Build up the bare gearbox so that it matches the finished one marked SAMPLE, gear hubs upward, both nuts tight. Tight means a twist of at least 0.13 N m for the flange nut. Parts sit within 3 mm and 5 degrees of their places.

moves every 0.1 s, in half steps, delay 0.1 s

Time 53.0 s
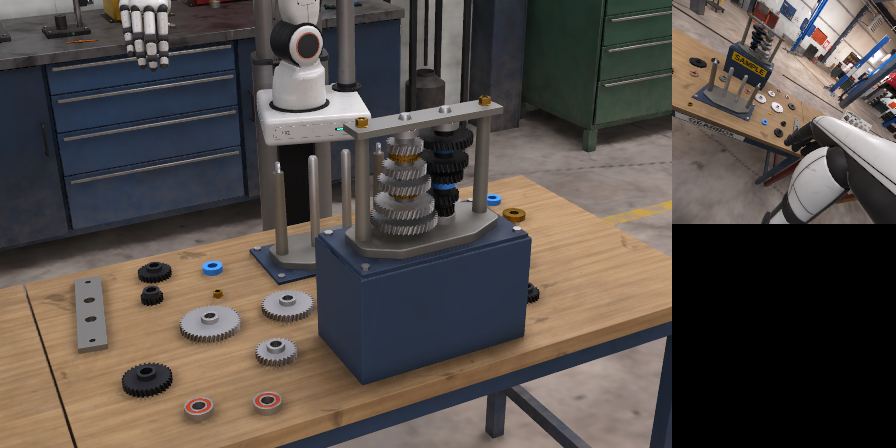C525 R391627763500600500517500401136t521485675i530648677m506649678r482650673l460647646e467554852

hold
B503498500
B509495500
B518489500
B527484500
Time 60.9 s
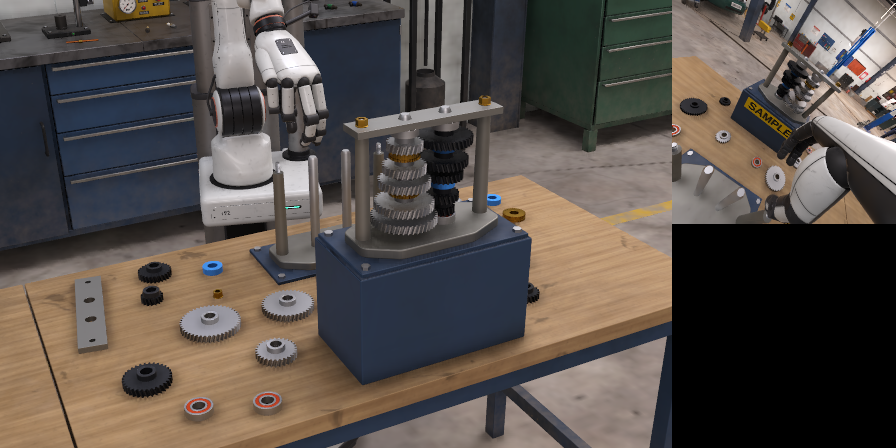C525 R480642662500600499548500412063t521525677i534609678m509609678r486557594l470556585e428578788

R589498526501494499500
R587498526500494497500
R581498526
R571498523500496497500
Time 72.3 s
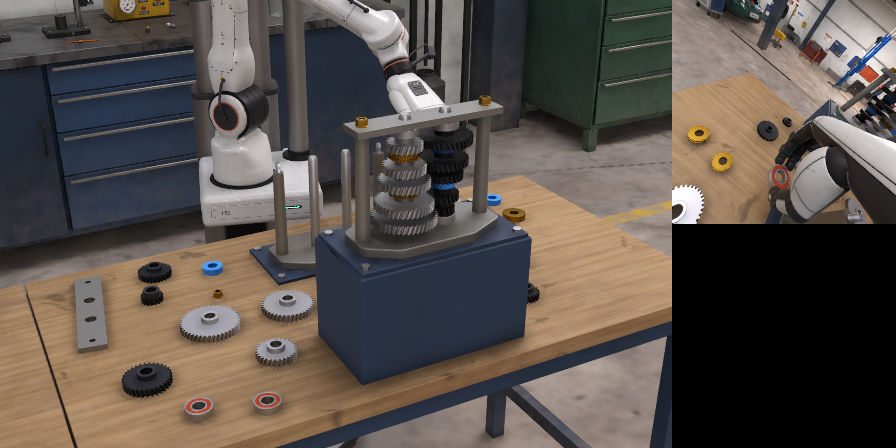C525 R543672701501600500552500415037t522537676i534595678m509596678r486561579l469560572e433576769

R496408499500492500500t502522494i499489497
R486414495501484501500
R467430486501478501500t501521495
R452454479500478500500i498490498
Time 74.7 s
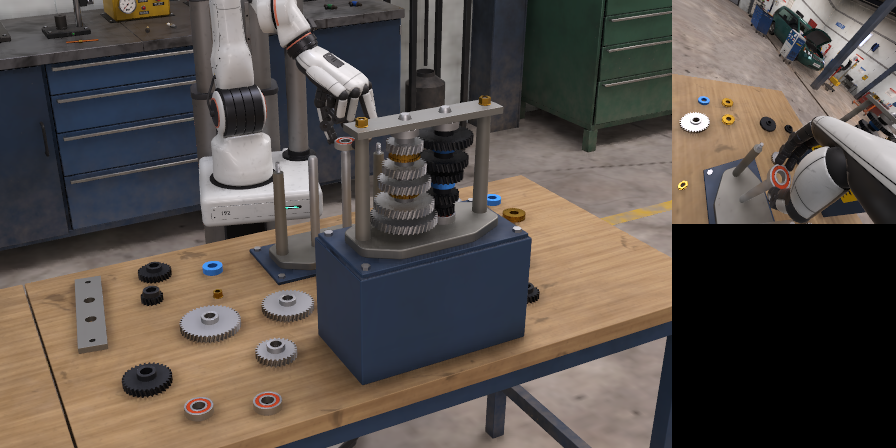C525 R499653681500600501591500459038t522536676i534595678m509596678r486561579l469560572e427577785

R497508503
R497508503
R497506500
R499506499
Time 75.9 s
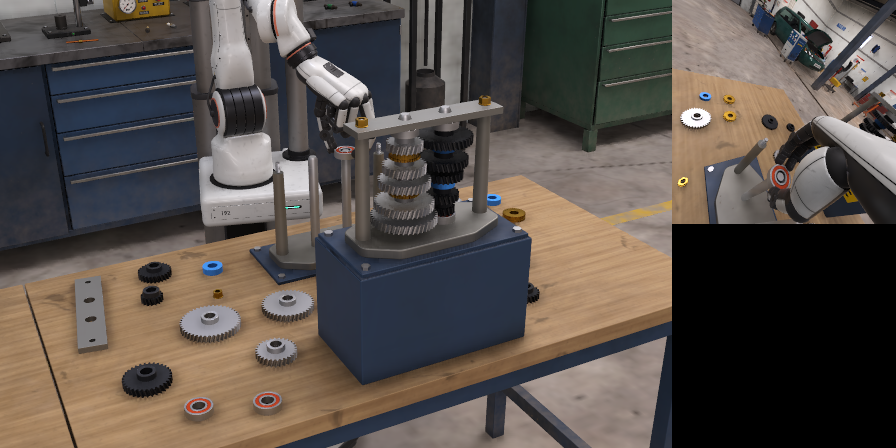C525 R499658682500600500592500460038t522536676i534595678m509596678r486561579l469560572e427577785

R497506500
R497506500t500517496i499492498
R497506500
R497508500
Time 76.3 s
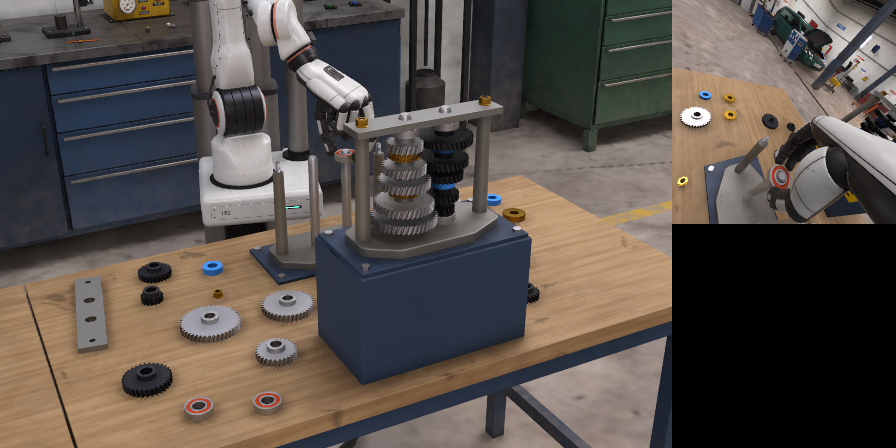C525 R499660682500600500592500460038t522536676i534595678m509596678r486561579l469560572e427577785

R499510499
R499510499
R497510500
R497510500
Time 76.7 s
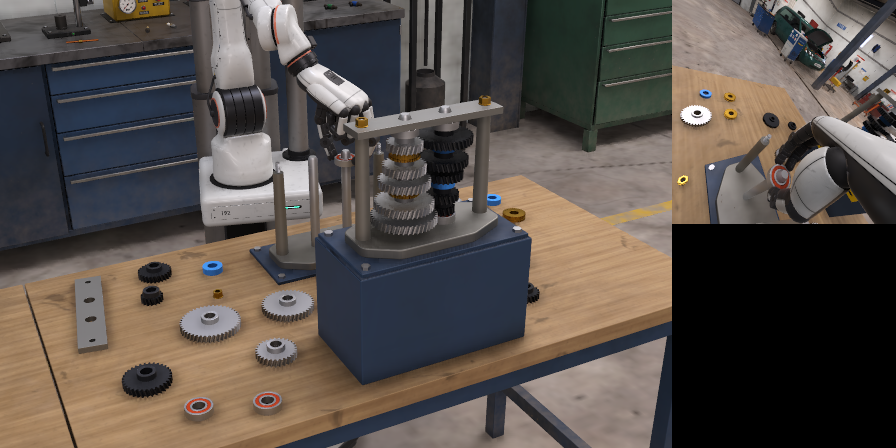C525 R499662681500600500592500460038t522536676i534595678m509596678r486561579l469560572e428577784

R497510500
R497510500
R497510500
R497510500
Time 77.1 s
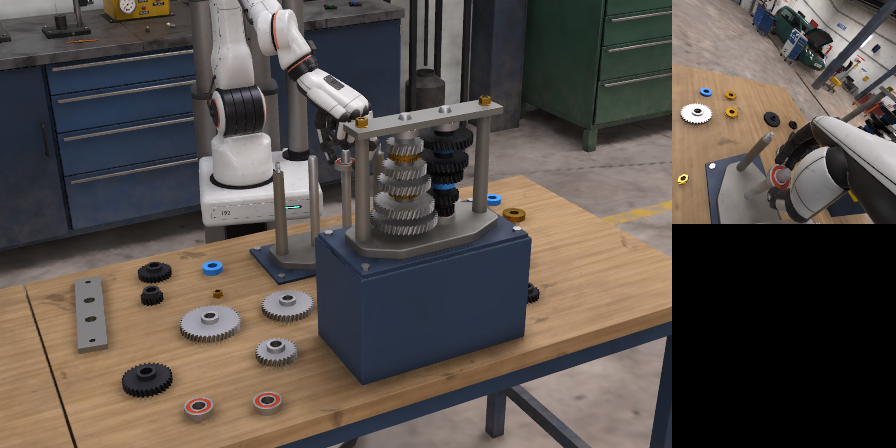C525 R499665682500600500592500460038t522536676i534595678m509596678r486561579l469560572e428577784

R499510499
R499510499
R497508500
R497508500
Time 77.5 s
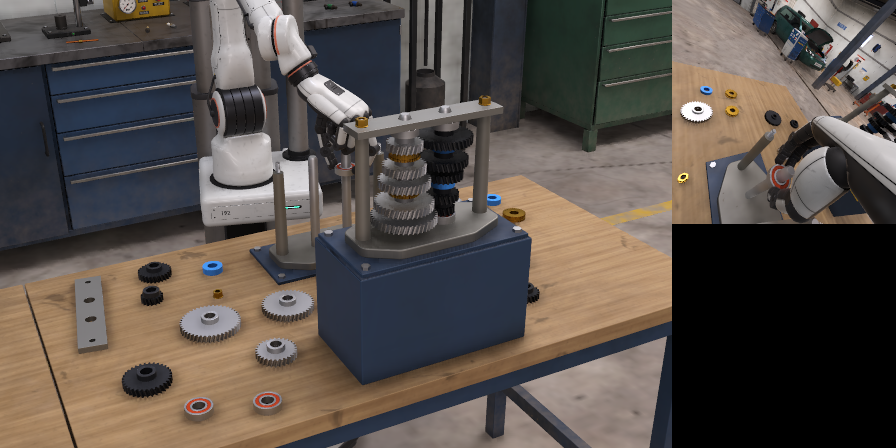C525 R499667681500600500592500460038t522536676i534595678m509596678r486561579l469560572e428577783

R497510500
R499510499
R499510499
R497510500
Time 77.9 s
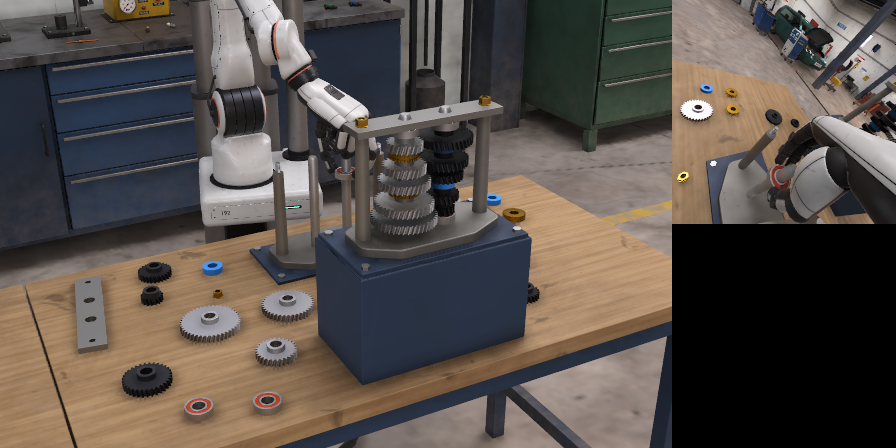C525 R499670681500600500592500460038t522536676i534595678m509596678r486561579l469560572e428577782

R497510500
R497508500
R497510500
R497510500
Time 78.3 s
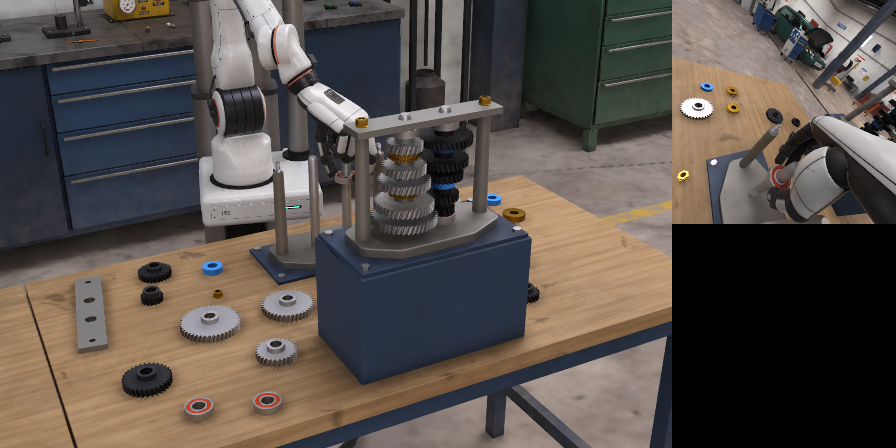C525 R499672681500600500592500460038t522536676i534595678m509596678r486561579l469560572e429577782

R496510499
R496510499
R497510500
R497510500
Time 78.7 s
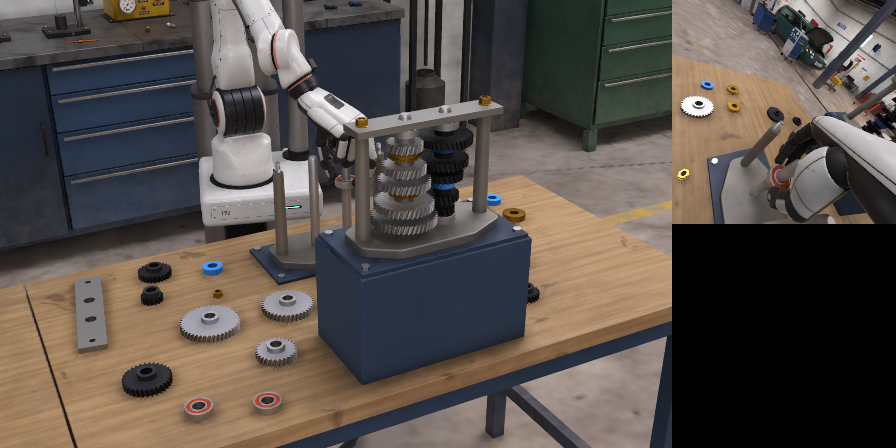C525 R499675682500600500592500460038t522536676i534595678m509596678r486561579l469560572e429577781

R497510500
R497510500
R499510499
R499510499
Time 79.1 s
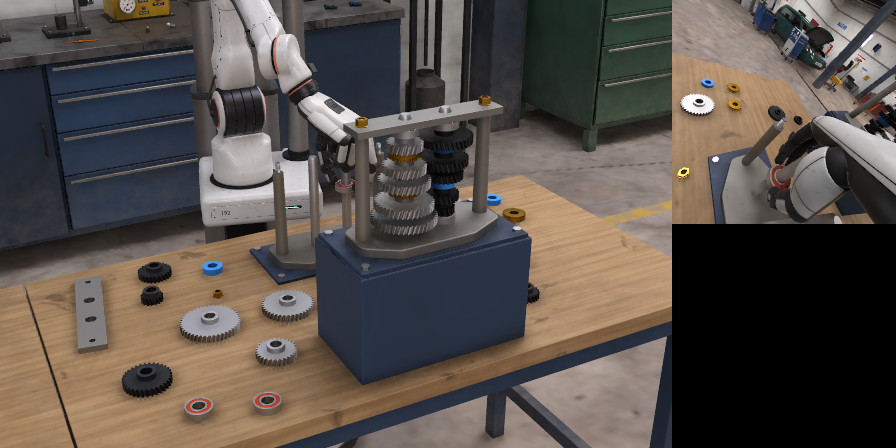C525 R499677682500600500592500460038t522536676i534595678m509596678r486561579l469560572e429576780

R497510500
R497510500
R497510500
R499510499
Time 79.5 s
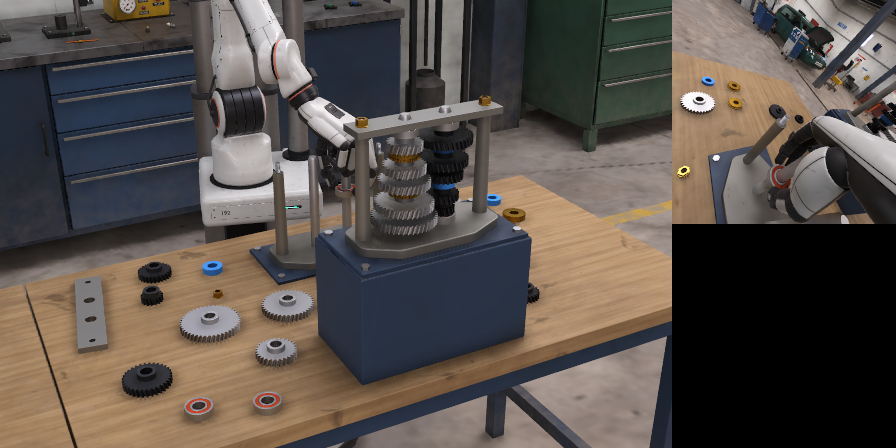C525 R499680682500600500592500460038t522536676i534595678m509596678r486561579l469560572e430576779

R499510499
R497510500
R497508500
hold
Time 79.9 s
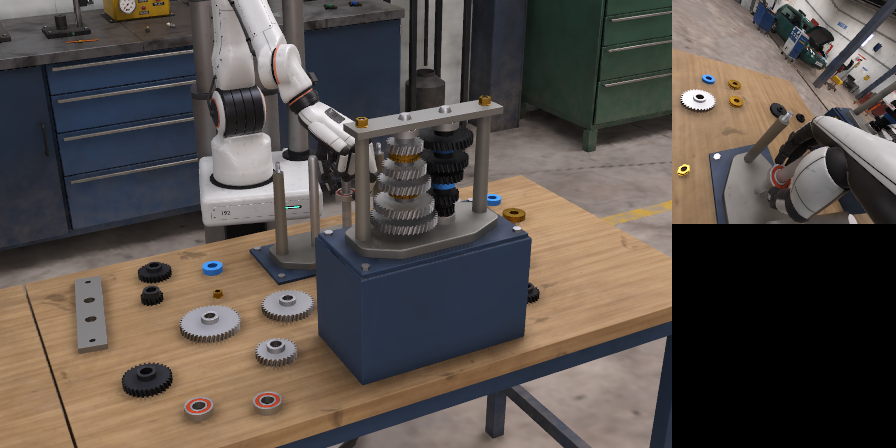C525 R499682682500600500592500460038t522536676i534595678m509596678r486561579l469560572e430576778

Rt499517496
hold
hold
Rt500510498i499495499m500494499
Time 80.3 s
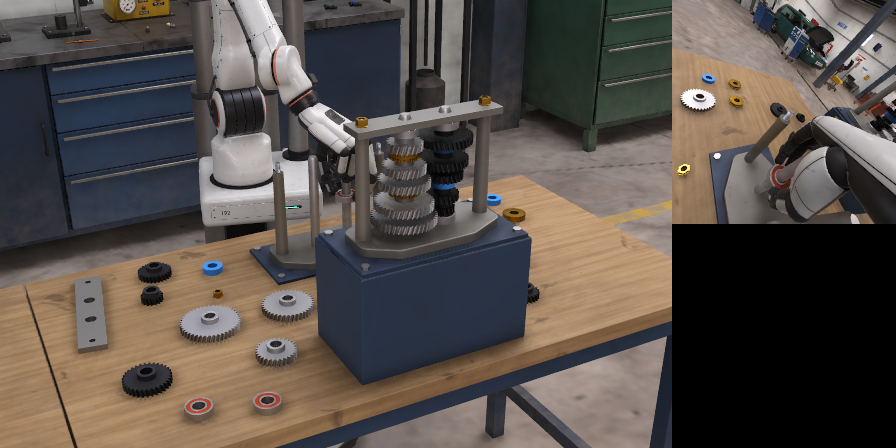C525 R499682682500600500592500460038t522536676i534595678m509596678r486561579l469560572e430576778

Rt500502500i500499500m500499500
Rt500499500i500501500m500501500
Rt500499500i500501500
Rt500498500i500502500m500502500
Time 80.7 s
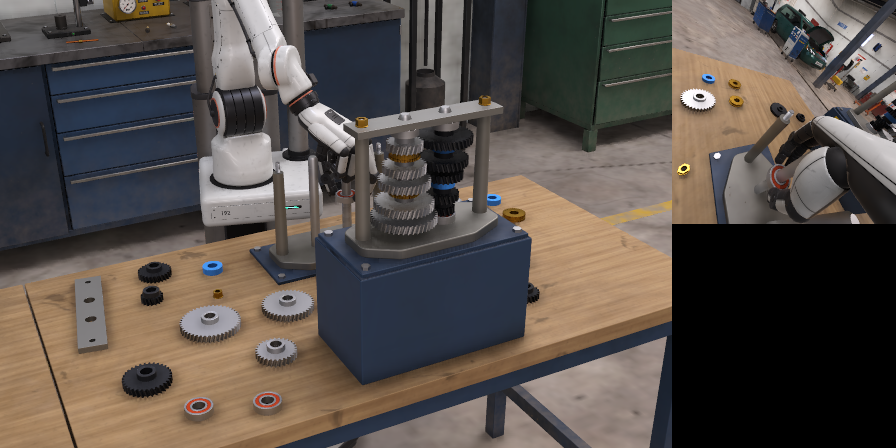C525 R499682681500600500592500460041t522535677i534596678m509598678r486561579l469560572e430576778

Rt500497500i500504500m500503500r500499501l500499501
Rt500492500i500509500m500508500r500498506l501498505
Rt500490500i500511500m500509500r500498505l501498504
Rr500498509l501498507
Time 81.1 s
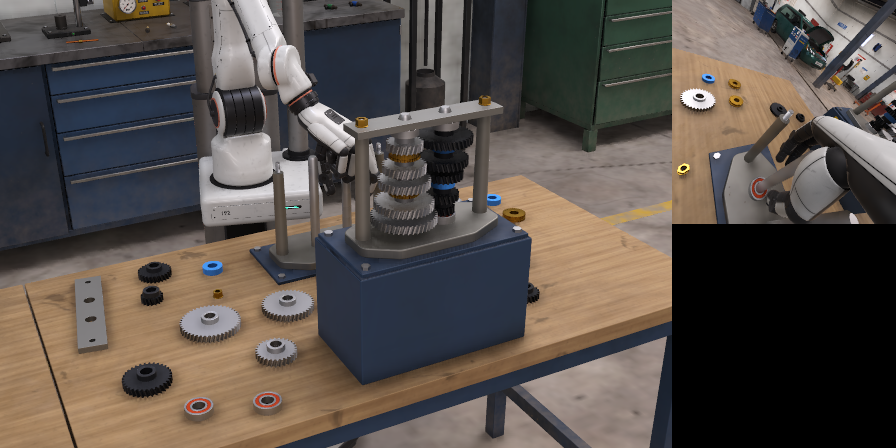C525 R499682681500600500592500460053t522529677i534603678m509604678r486559583l469558575e430576778

Rl500499505
Rr500499506l500500504
Rl500500502
Rr500500503l501500502
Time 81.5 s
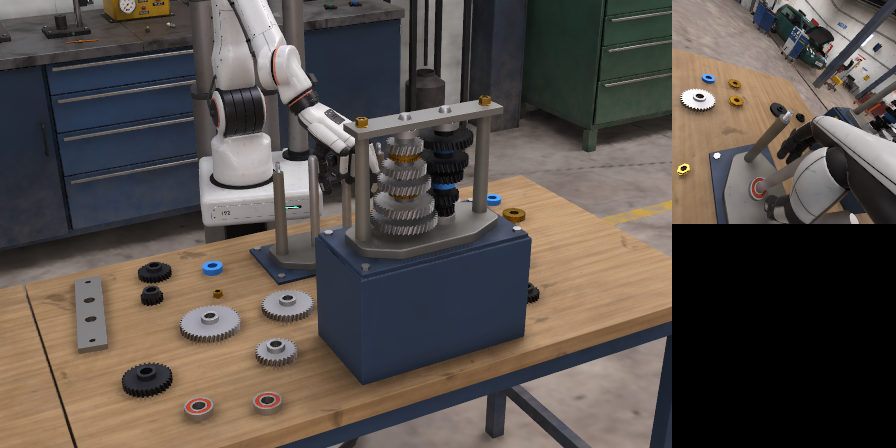C525 R499682681500600500592500460064t522524677i534609678m509608678r486557591l469557581e430576778

Rl501500502
R499494499l501500502
R499482499l500499501
R499468501l500499501
R497456503
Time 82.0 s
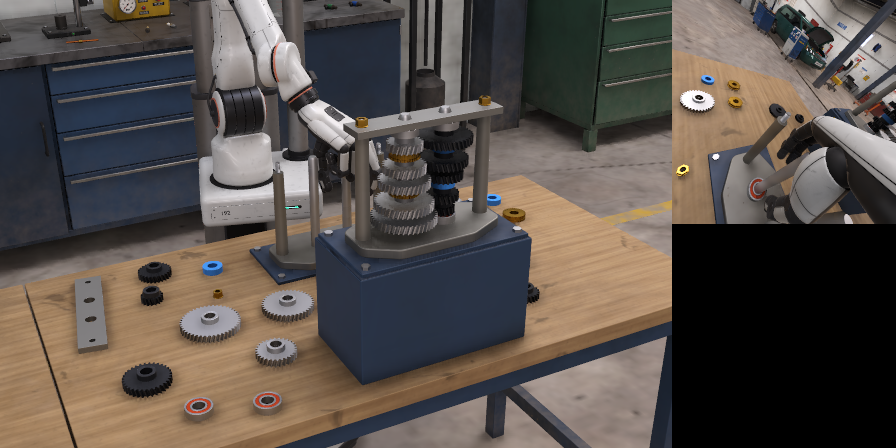C525 R499680681500600500592499460064t522523677i534609678m509608678r486557594l470556584e430576778

R499446501
R500434500
R500426500
R500422500
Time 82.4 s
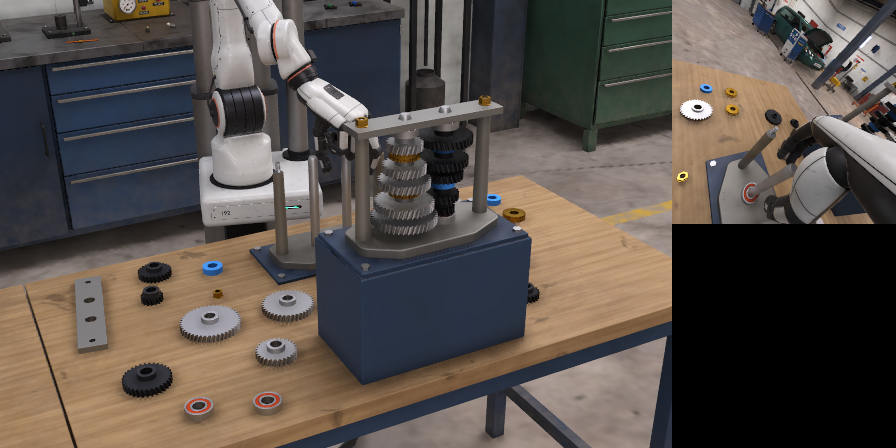C525 R499667681501600499592499460064t522523677i534609678m509608678r486557594l470555584e428577783

R500426500
R500432500
R499446501
R499470501
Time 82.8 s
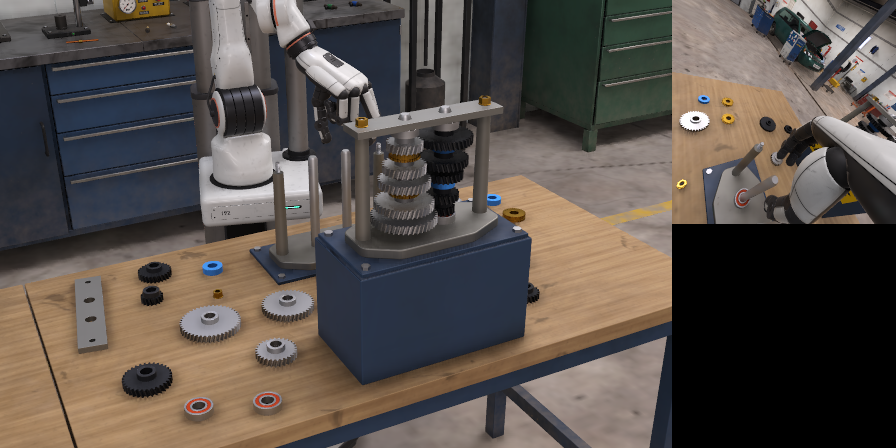C525 R499652682501600499592499460064t522523677i534609678m509608678r486557594l470555584e427577786

hold
hold
hold
hold
